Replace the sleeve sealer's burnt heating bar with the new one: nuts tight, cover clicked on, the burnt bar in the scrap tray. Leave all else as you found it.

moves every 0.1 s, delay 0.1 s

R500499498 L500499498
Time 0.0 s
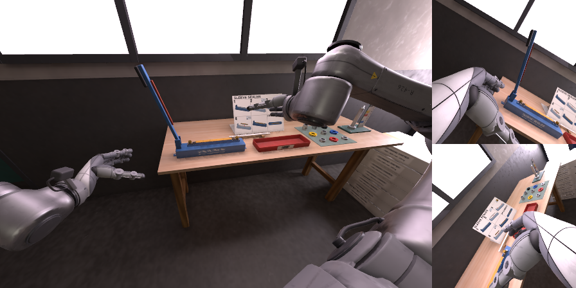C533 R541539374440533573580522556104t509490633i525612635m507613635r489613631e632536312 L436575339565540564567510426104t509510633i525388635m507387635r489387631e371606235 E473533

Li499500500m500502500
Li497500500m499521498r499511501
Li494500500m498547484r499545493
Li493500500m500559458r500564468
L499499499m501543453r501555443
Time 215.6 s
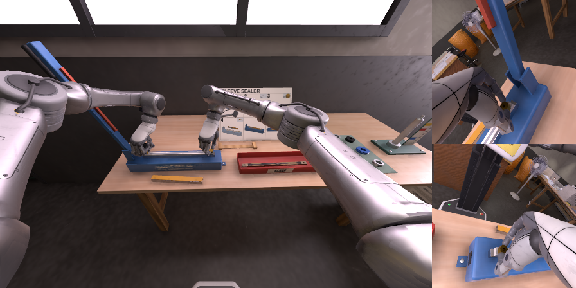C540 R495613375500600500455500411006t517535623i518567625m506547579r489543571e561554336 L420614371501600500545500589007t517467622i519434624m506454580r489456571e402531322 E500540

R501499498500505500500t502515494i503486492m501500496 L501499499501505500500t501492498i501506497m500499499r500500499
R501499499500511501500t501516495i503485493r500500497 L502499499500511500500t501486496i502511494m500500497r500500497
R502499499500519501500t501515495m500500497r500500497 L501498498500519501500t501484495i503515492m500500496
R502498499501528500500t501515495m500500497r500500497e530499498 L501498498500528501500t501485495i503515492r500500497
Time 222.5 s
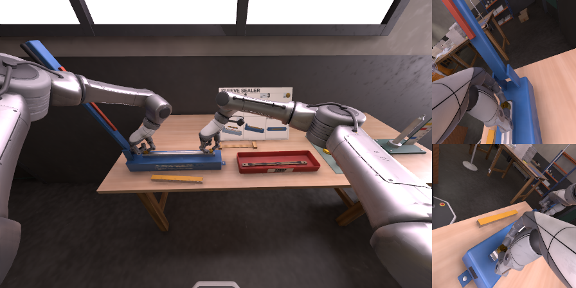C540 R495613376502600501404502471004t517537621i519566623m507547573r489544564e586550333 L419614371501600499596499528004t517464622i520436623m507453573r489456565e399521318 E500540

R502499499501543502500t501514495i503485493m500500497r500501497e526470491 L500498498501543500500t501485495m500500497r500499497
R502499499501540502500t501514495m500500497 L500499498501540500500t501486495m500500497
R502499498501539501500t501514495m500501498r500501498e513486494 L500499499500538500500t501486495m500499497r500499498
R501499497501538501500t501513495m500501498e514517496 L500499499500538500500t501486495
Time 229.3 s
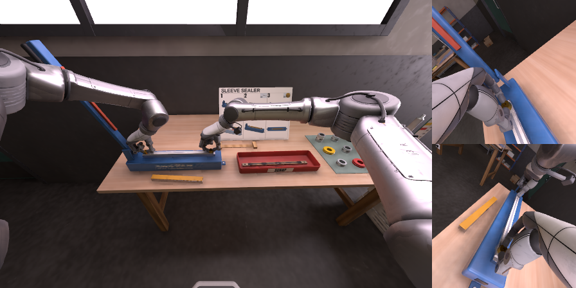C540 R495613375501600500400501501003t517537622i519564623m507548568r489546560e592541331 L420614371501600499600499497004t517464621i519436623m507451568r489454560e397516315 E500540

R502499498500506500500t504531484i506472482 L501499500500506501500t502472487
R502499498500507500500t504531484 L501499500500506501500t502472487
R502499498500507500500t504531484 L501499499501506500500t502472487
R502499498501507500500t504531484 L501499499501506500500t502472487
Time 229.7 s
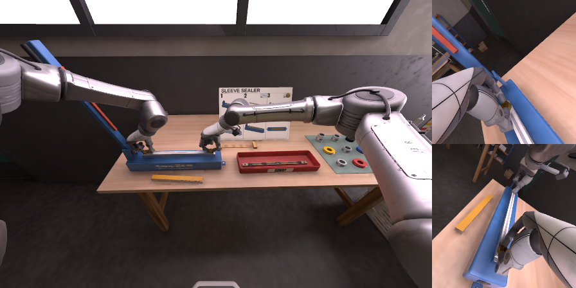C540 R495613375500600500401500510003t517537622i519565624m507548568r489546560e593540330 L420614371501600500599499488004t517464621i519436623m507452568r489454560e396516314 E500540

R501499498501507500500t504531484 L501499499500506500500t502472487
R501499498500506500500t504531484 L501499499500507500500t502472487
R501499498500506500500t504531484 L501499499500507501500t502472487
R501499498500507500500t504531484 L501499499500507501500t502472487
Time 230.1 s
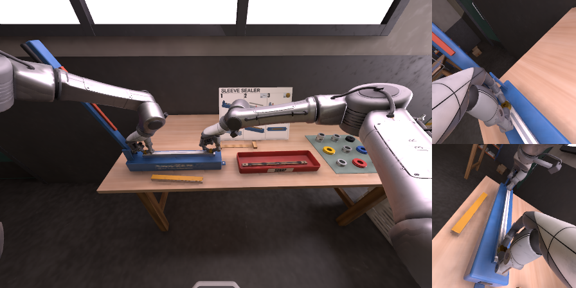C540 R495613375500600500402500518003t517537622i519564624m507548568r489546560e593538330 L419614371501600500598498480004t517464621i519436623m507452568r489454560e395515313 E500540

R502499499500507500500t504531484 L501499499500507500500t502472487
R502499499500507499500t504531484 L501499499500506500500t502472487
R502499499500507499500t504531484 L501499499500506500500t502472487
R502499499501507500500t504531484 L501499499500507500500t502472487
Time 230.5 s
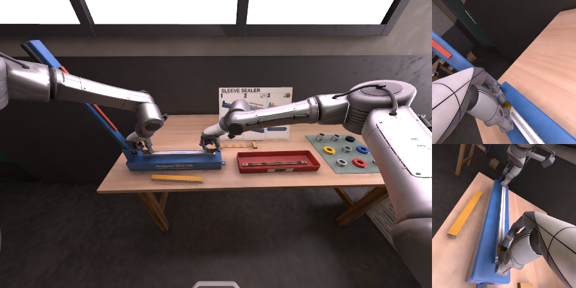C540 R496613375501600500404501529003t517537622i519564624m507548568r489546560e594536329 L420614371501600499596498471004t517464621i519436623m507452568r489454560e393514312 E500540

R501499499500498500500t504531484 L501499499500498500500t502472487
R501499499500495500500t504531484 Lt502472487
Rt504531484 Lt502472487
Rt504531484 Lt502472487
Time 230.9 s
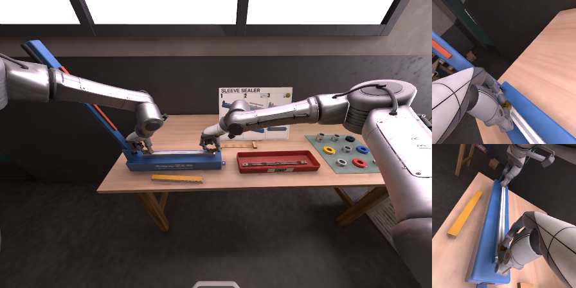C540 R496613375500600500404500527003t517537622i519564624m507548568r489546560e594536330 L419614371502600499596498473004t517464621i519436623m507452568r489454560e393514312 E500540

Rt504531484 Lt502472487
R501499499500504500500t504531484 Lt502472487
R501499498500512500500t504531484 Lt502472487
R502499498500517500500t504531484 Lt502472487
R502499498500519500500t504531484 Lt502472487
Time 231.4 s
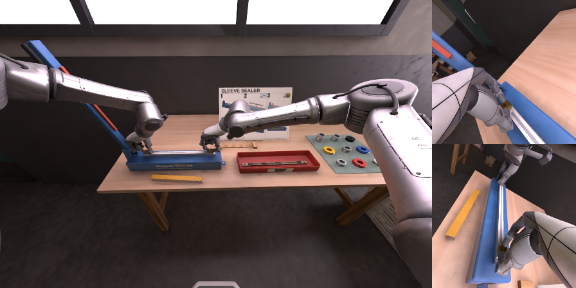C540 R496613375500600500406500534003t517537622i519564624m507548568r489546560e594536329 L419614371502600499596498473004t517464621i519436623m507452568r489454560e393515312 E500540

R502499498500516500500t504531484 Lt502472487
R501499498500511500500t504531484 Lt502472487
R501499498500508500500t504531484 Lt502472487
R501499499500497500500t504531484 L501499499500500500500t502472487
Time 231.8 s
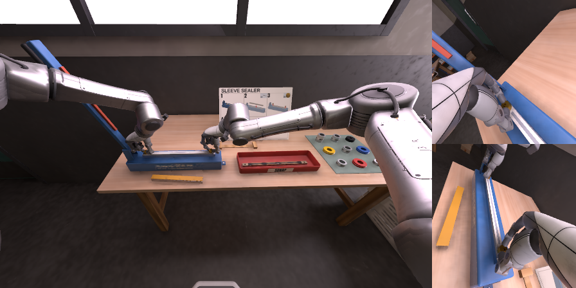C540 R496613375500600500415500553003t517537622i520565624m507548568r489546560e596538329 L420614371502600499596498473004t517464621i519436623m507452568r489454560e393514312 E500540

Rt504531484 Lt502472487
Rt504531484 Lt502472487
Rt504531484 Lt502472487
Rt504531484 Lt501472487
Rt502517494i502484493 Lt500485494i503516492
Rt500501500i500499500 Lt500500499i500501500
Rt500499500i500501500 Lt500501500i499500500
Li499500499
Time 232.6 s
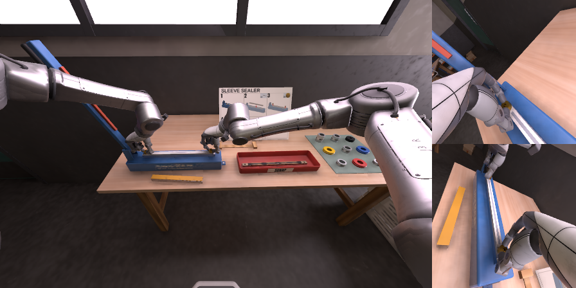C540 R496613375500600500414500551005t517536623i519566624m507548568r489546560e596537329 L419614371502600499596498473005t517464621i519435624m507452568r489454560e393515312 E500540

Rt500500499i500500499 Lt500501500i500500499
Rt500499499i500500499 Lt500501500i501500499
Rt499496499i499504499m500500501r500500501 Lt499505500i500496500m500500501
Rt499492500i499508500m500499506r500498505 Lt498509501i499492500m500501506r500502505
Ri499508500r500499506 Lt499507501i499491500m500502508r500501506
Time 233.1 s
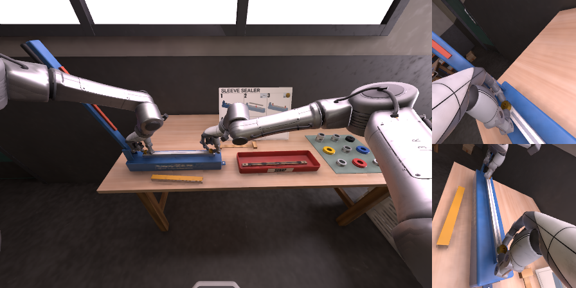C540 R496613375500600500414500551012t517531622i518571623m507548569r489546561e596537329 L420614371502600499596498473012t516470621i518430624m507452569r489454561e393515312 E500540

Rt499496500i499504500m500500506r500499506 Lt500503501i499495500m500502508r500501506
Ri499500500m499500506r500499506 Li499497500m500500506r500501506
Rm499500506r500499505 Lm500499504
Ri500499500 Lm500499503r500501504
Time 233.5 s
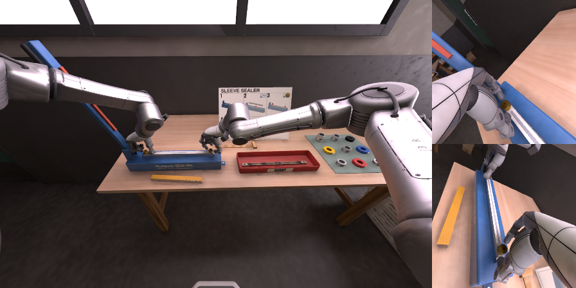C540 R496613375500600500414500551017t516527622i517574624m507547578r489544570e595537329 L420614371502600499596498472017t516473622i518426623m507453578r490456569e393514312 E500540

Rm500500502
R500497498 L499495498
R500492498 L499488498
R500488498 L500484498
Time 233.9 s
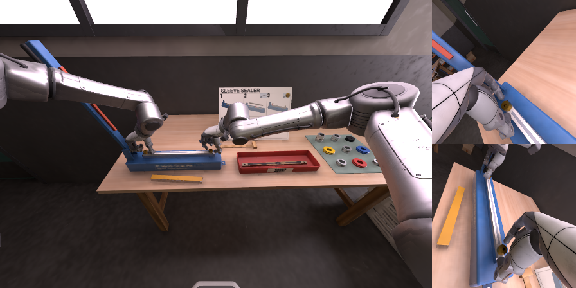C540 R496611375500600500414500551017t516527622i517574624m507547580r489544571e596536329 L419611370502600499596498472018t516473622i517425623m507453580r489456571e393513311 E500540

R501486498 L503483497501502499500i500501500
R503487499501502501500 L507486495502506498500
R505487498501503502500 L512493492502511497500
R507489497501504503500 L515499489503515496500
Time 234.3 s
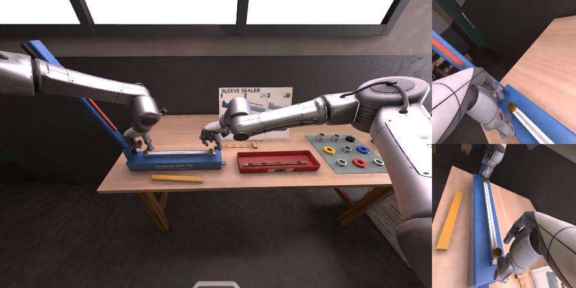C540 R497606375499600501415499553017t516527622i517574624m507547580r489544571e598534328 L422607369504600501593496464017t516473622i517426623m507453580r489456571e390510308 E500540

R510490497502506505500 L518502488504517495500
R512492496503508506500 L518502488504518494500
R513493495503509506500 L518502488504517494500
R512493495503509506500 L518502488505517494500
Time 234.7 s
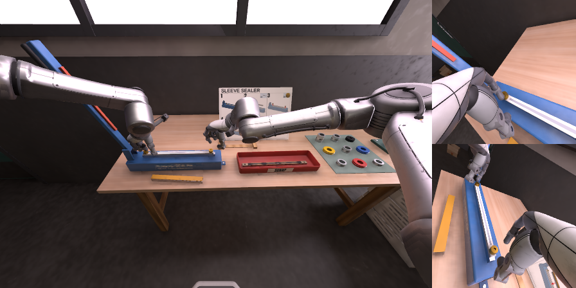C540 R500603374492600504421491561017t516527622i517574624m507547580r489544571e604536325 L429608365512599504582493443017t516473622i517426623m507453580r489456571e386510304 E500540

R512494495503509506500 L518503488505518494500
R512494495502509506500 L518503488504518494500e491502492
R513494496502509506500 L517503488504517494500
R513495495503509506500 L517502489504517494500
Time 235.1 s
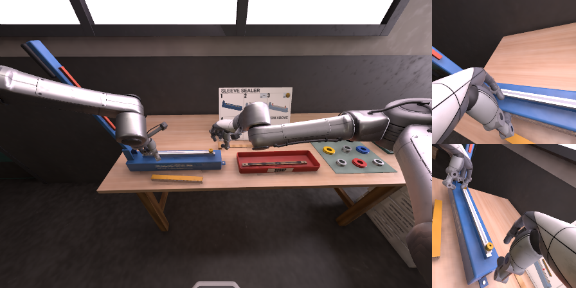C540 R506600373484598510433481572017t516527622i517574624m507547580r489544571e614544320 L439609360522597507561491421017t516473622i517426623m507453580r489456571e380510299 E500540

R513494495503509506500 L517502489504517495500
R512494495503509506500 L517502488504518494500
R512495495503509506500 L517502488504518494500
R511494495503508506500e511511491 L517503489504517494500
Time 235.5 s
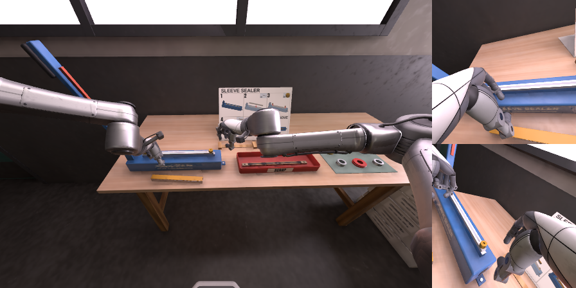C540 R511597371477596517445472579017t516527622i517574624m507547580r489544571e621552315 L447610356531595505537493408017t516473622i517426623m507453580r489456571e376513295 E500540

R512494496503508506500 L517503489504517494500e494506496
R512495495502509506500 L517503489504518494500e494505497
R511494495502509505500 L516503490505517494500e495506498
R510495496503507504500 L514503490504515494500e496507498
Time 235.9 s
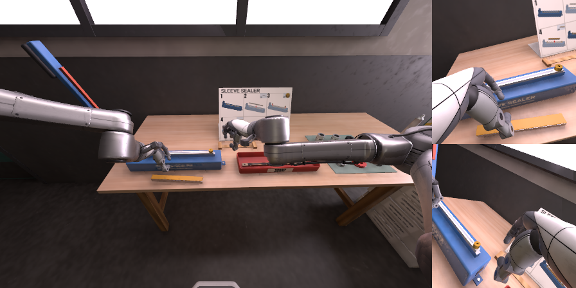C540 R515595370471593524459465584017t516527622i517574624m507547580r489544571e626556311 L454612352540592502512497401017t516473622i517426623m507453580r489456571e373515293 E500540

R508496496503506504500 L512502492503512496500
R506497497501504503500 L508501495502508497500
R503498498500502501500
hold
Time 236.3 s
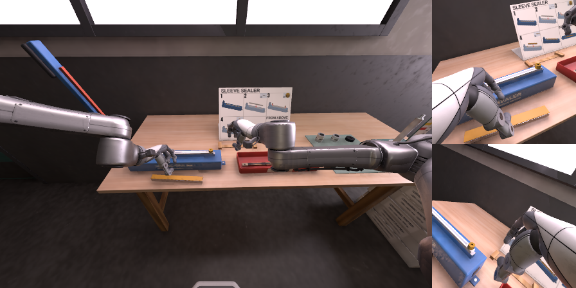C540 R518594369469591528465462586017t516527622i517574624m507547580r489544571e628558309 L458612350544590499499500400017t516473622i517426623m507453580r489456571e372517293 E500540

hold
hold
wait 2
R499500500
hold
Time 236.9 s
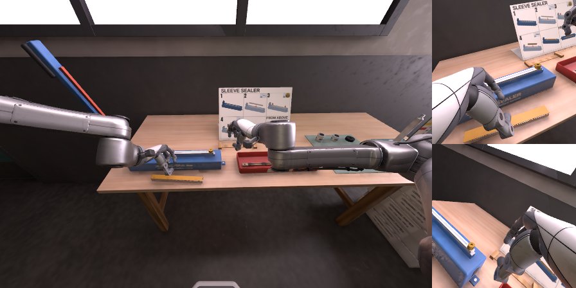C540 R518594369469591528465462586017t516527622i517574624m507547580r489544571e627558309 L458612350544590499499500400017t516473622i517426623m507453580r489456571e372517293 E500540

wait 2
Lt500500501i500499502
Lt499506506i499490508
Lt496519512i498476512
Lt494532510i499471509
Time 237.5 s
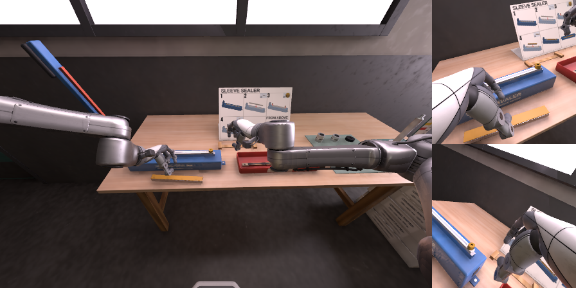C540 R517594370469591528465462586017t516527622i517574624m507547580r489544571e627559309 L458612350544590499499500400029t514479629i516415632m507453580r489456571e372517293 E500540

Lt495530504i501476503
Lt497519499i501485498
Lt499509498
Li500496499
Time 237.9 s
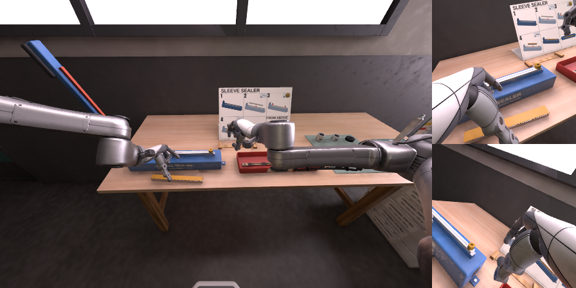C540 R517594370469591528465462586017t516527622i517574624m507547580r489544571e627559309 L458612350544590499499500400071t509508633i516389634m507453580r489456571e372517293 E500540

hold
hold
hold
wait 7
L500502498500501500500t501494501i500508501
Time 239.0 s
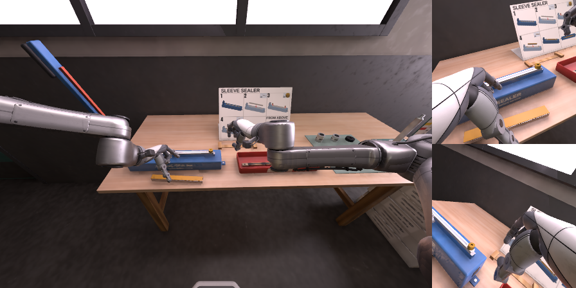C540 R517594370469591528465462586017t516527622i517574624m507547580r489544571e627559309 L458612350544590499499500400074t509510633i516387634m507453580r489456571e372517293 E500540

L499504498500502500500t502490501i500512501
L499505498t502488501i500513501
L499505499500501500500t502489500i500511500
L499505499500502500500t502489500i500510500
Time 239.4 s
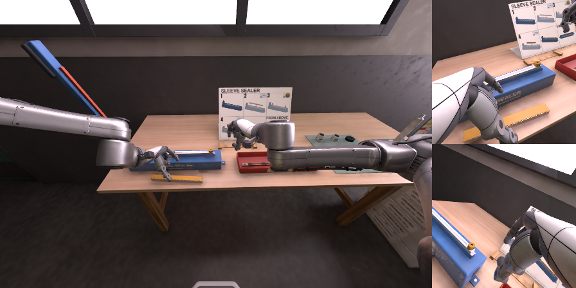C540 R517594370469591528465462586017t516527622i517574624m507547580r489544571e627559309 L458615349544590498497499400054t511497634i517402635m507453580r489456571e372518293 E500540

L499506498t502489500i500511500
L499511498t502489500i500511500
L500517499t502489500i500511500
L500520499t502490500i500505500
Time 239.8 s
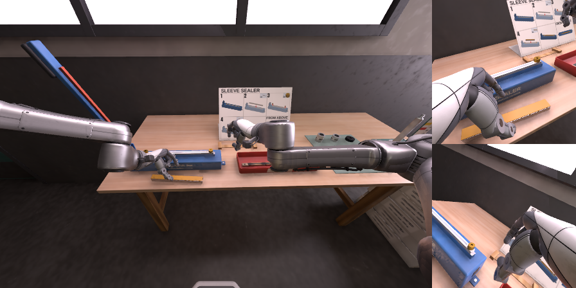C540 R517594370469591528465462586017t516527622i517574624m507547580r489544571e627559310 L457620349544590497496499400034t513484634i517416635m507453580r489456571e371522295 E500540

L500521499i500505500
L500518499t499500500i500504500
L501514499t500487497i501519496m500500498r500500498
L501510499t500502500i500501500m500500501r500501500
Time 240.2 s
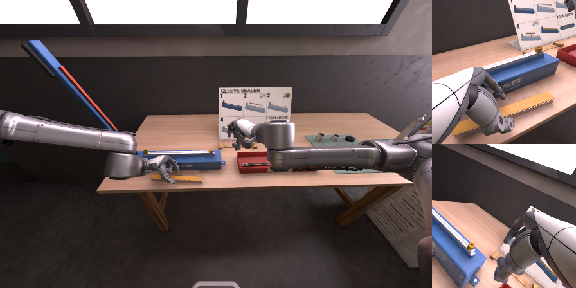C540 R517594370469591528465462586017t516527622i517574624m507547580r489544571e627559309 L457627349544590497495499400026t514479634i517421635m507453580r489456571e371528296 E500540

L500507499t500501500i500499500m500500501
L500506499t499504501i499491502r500500501
L500505499
hold
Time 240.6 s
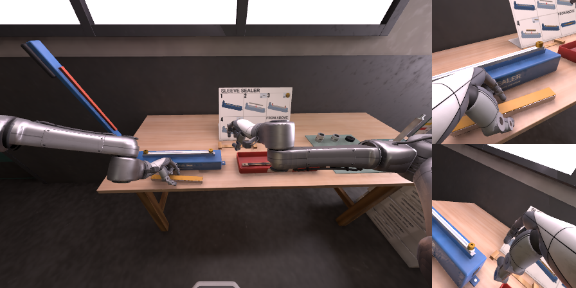C540 R517594370469591528465462586017t516527622i517574624m507547580r489544571e627559309 L457631349544590497496499400024t514478634i517422635m507453580r490457571e371531298 E500540

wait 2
Lt500497500i500503500
L500499499500501500500t501496500i500505500
hold
Lt501497500i500505500
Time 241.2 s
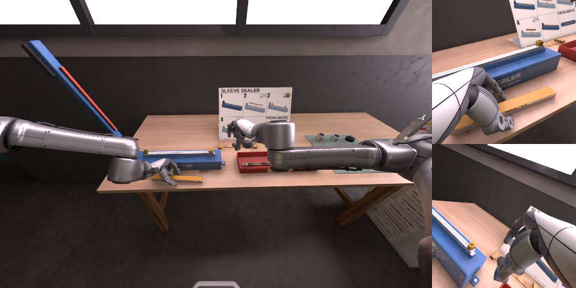C540 R517594370469591528465462586017t516527622i517574624m507547580r489544571e627559309 L457631349544590497495499400019t515474634i516424635m507453580r489457571e371532298 E500540

Lt501497501i500505500
Li500505500
Lt500497500i500505500
Lt501495500i500505500
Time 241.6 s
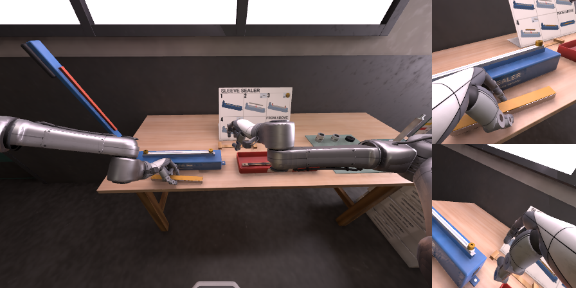C540 R517594370469591528465462586017t516527622i517574624m507547580r489544571e627559309 L457631349544590497495499400013t515471634i516430636m507453580r489457571e371532298 E500540

Lt501495500i500505500
Lt500499500i500501500
Lt501489497i502513496m500500498r500500499
Lt502476491i504524490m500500496r500500497
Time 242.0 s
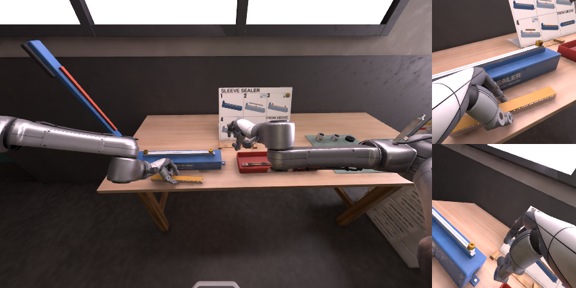C540 R517594370469591528465462586017t516527622i517574624m507547580r489544571e627559309 L457631349544590497495499400010t515469635i516432636m507453580r489457571e371532298 E500540

Lt503467486i506533484
Lt503468487m500500497r500500497
L501497499t503468487i506532485m500500497r500500497
L501493499t503468487m500500497r500500497
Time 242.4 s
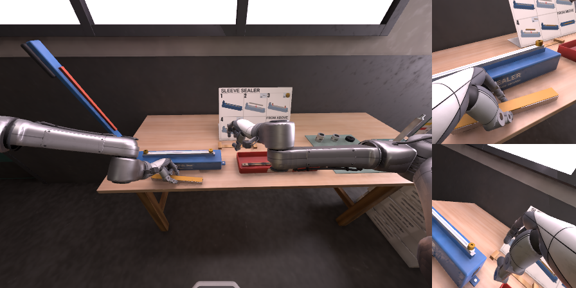C540 R517594370469591528465462586017t516527622i517574624m507547580r489544571e627559309 L457631349544590497495499400007t516467634i518434635m507452576r490456567e371532298 E500540

L500489499t503468487m500500497r500500497
L500485499t503468487m500500497r500500497
L500479499t503468487m500500497r500499497e504480498
L501471499t503468487m500500497r500499497
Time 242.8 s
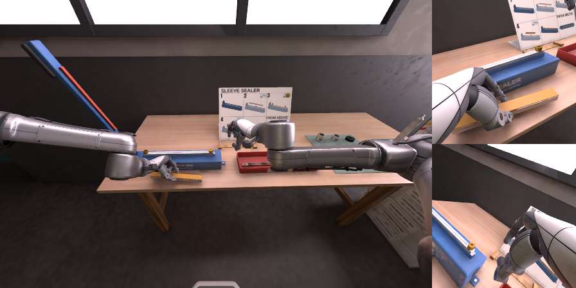C540 R517594370469591528465462586017t516527622i517574624m507547580r489544571e627559309 L457626349544590497495499400007t516467634i518434635m507452572r490456564e371529297 E500540

L501466499t503468487m500500497
L500466501t503468487m500500497r500499498
L500470506500499500500t504468487m500499498
L501476513500498500500t504468487r499499499
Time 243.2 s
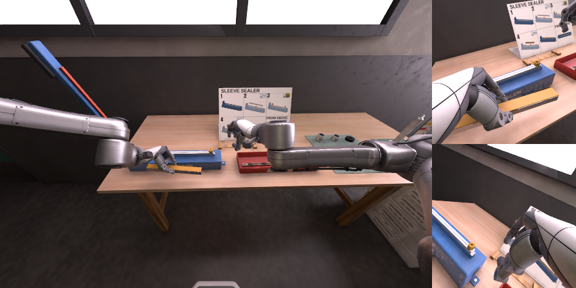C540 R517594370469591528465462586017t516527622i517574624m507547580r489544571e627559309 L457613350544590498495500400007t516467634i518434635m507452569r489455561e371517293 E500540

L501484521500497500500t504468487m500499499r499498499
L501492527500497500500t504468487e518489514
L501496531500496500500t504468487
L500497533500496501500t504468487
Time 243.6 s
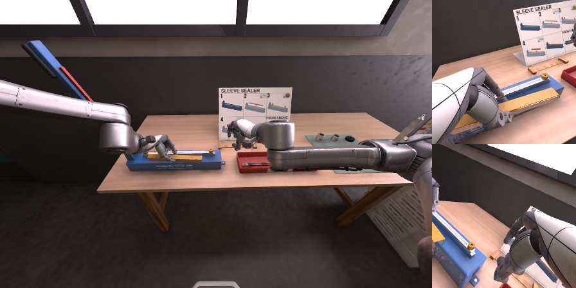C540 R517594370469591528465462586017t516527622i517574624m507547580r489544571e627559309 L457607362544590500501499400008t516467634i518434635m507451568r489453560e378509296 E500540

L500498529500496501500t504468487
R500499498 L500499523501497500500t504468487
L500502515501498500500t504468487
L500505507t504468487
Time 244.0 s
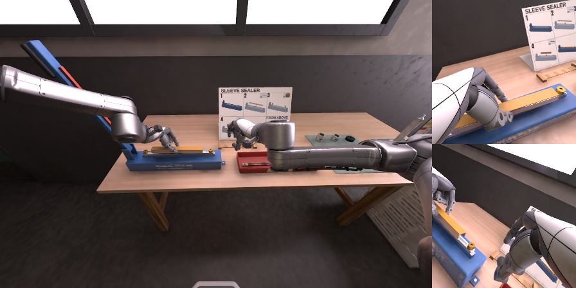C540 R517594369469591528465462586017t516527622i517574624m507547580r489544571e627558309 L457607373543590501505499400008t516467634i518434635m507451568r489453560e383509301 E500540

L500505501t504468487
L500502499500499500500t504468487
Lt504468487
Lt504468487
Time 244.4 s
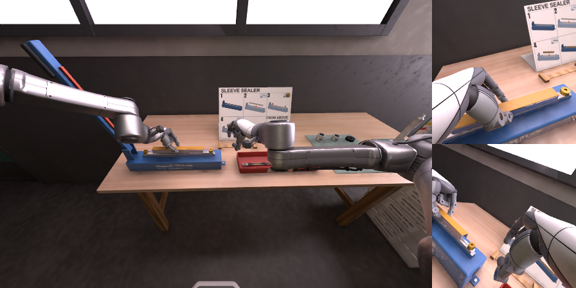C540 R517594369469591528465462586017t516527622i517574624m507547580r489544571e627559309 L457609374543590502506499400008t516467634i518434635m507451568r489453560e384510302 E500540

L501499498501500500500t504468487
R500499499 Lt504468487
Lt504468487
Lt504468487
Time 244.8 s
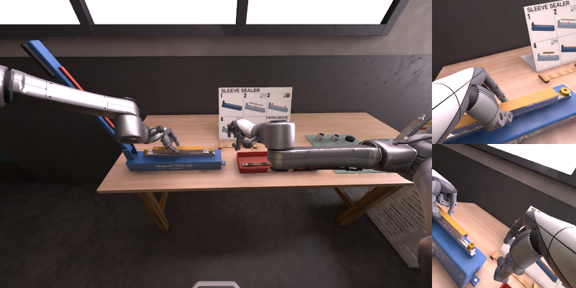C540 R517594369469591528465462586017t516527622i517574624m507547580r489544571e627558309 L457609374543590502506500400008t516467634i518434635m507451568r489453560e383511302 E500540

Lt504468487
Lt504468487
L500500498t504468487
L499500498t504468487
Lt505468487
L500499499t505468487
Lt505468487
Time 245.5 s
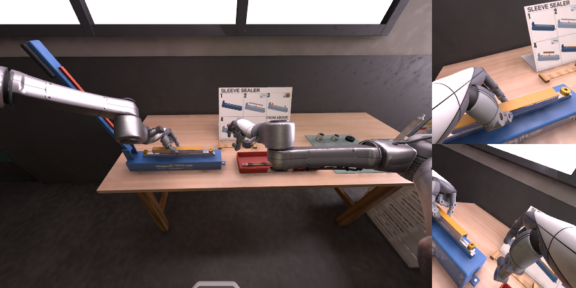C540 R517594369469591528465462586017t516527622i517574624m507547580r489544571e627558309 L457609374543590502506500400008t516467634i518434635m507451568r489453560e383511302 E500540

Lt505468487
L500500499t505468487
L500501499500499500500t505468487
L500502499t505468487
Lt505468487
L500501498t505468487
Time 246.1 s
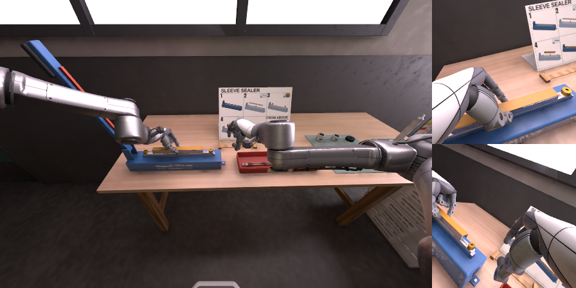C540 R517594369469591528465462586017t516527622i517574624m507547580r489544571e627558309 L456610374543590503507500400008t516467634i518434635m507451568r489453560e383512302 E500540

L501502498t505468487
L501503499t505468487
L500504499t505468486
L500504499t505468486
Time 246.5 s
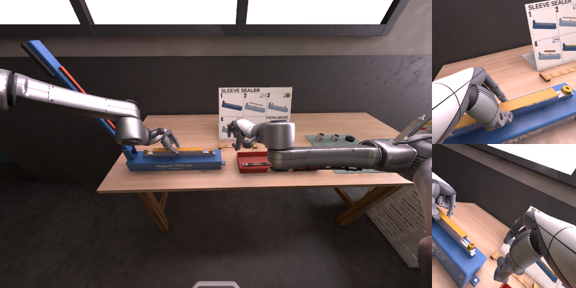C540 R517594369469591528465462586017t516527622i517574624m507547580r489544571e627558309 L457611374543590503507500400008t516467634i518434635m507451568r489453560e382513303 E500540

L500504499t505468486
L500504499t505468487
L500504499
L500503499
